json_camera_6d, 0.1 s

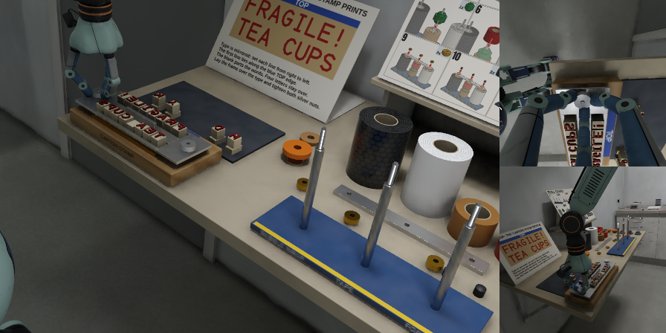R -296 -149 1112, -11 82 56, 95 -8 30, 19, tips 0 -17 145, 9 15 144, -13 11 144. Base. Camera 589, 11 -82 -56
{"arm": {"position": [-0.296, -0.149, 1.112], "rotation": [-0.293, -0.563, 0.773, 0.949, -0.075, 0.305], "gripper": 0.019, "thumb": [0.000, -0.017, 0.145], "index": [0.009, 0.015, 0.144], "middle": [-0.013, 0.011, 0.144]}, "base": [0.000, 0.000, 0.000]}

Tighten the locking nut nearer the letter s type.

{"arm": {"position": [-0.298, -0.149, 1.112], "rotation": [-0.284, -0.564, 0.776, 0.952, -0.070, 0.298], "gripper": 0.004, "thumb": [0.000, 0.003, 0.135], "index": [-0.011, -0.003, 0.129], "middle": [0.009, -0.011, 0.125]}, "base": [0.000, 0.000, 0.000]}
